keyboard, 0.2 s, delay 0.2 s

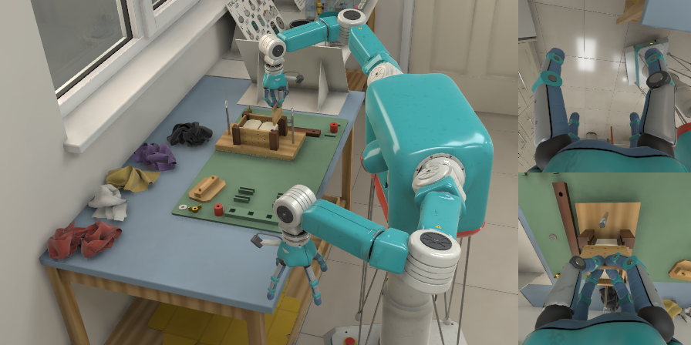R 0 1033 1908, 3 100 6, -91 5 -41, 8, tips 0 -10 123, 10 0 122, 0 12 123, -12 0 123. L 28 1006 1024, 0 100 0, -54 0 84, 126, tips 0 73 123, 73 0 123, 0 -73 123, -73 0 123. Base. Camera 1224, -3 57 82, 100 6 0

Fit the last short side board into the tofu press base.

R> d1 f2 x8
